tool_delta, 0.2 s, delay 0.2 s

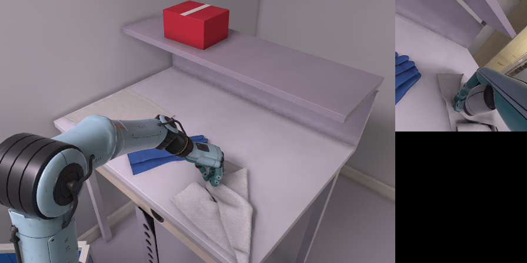R 42 760 750, 11 99 2, 97 -11 21, 0, tips 18 45 150, 26 61 150, 4 61 150, -15 58 144, -33 60 130. Camera 788, 0 61 79, 100 0 0

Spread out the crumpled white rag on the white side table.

R499505486501500501500t502523493i499490497m501496498r500500500l500500500
